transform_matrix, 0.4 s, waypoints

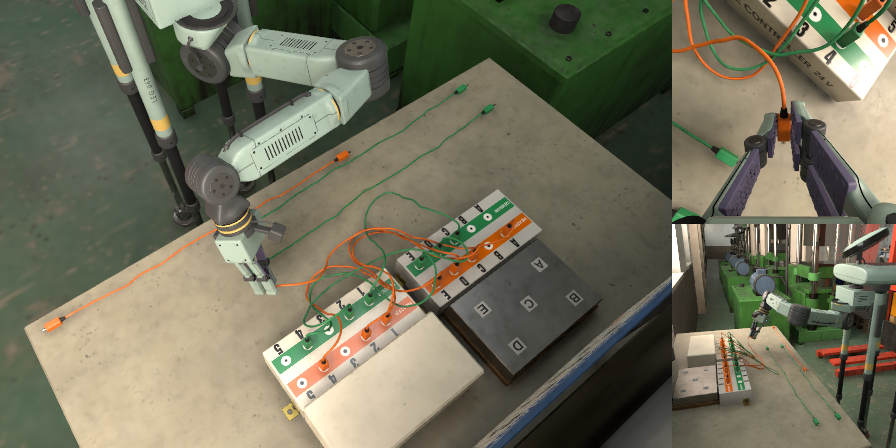R 703 -189 94, 42 4 -91, 59 -77 24, 13. Base. Camera 1114 -344 1009, -41 32 -86, 60 80 1
matrix: 0.687 0.595 0.418 0.703 0.641 -0.767 0.037 -0.189 0.342 0.242 -0.908 0.094; gripper: 0.013
base: 0.000 0.000 0.000

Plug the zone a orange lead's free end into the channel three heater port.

matrix: 0.643 0.306 0.702 0.737 0.381 -0.923 0.053 -0.164 0.664 0.234 -0.710 0.106; gripper: 0.000
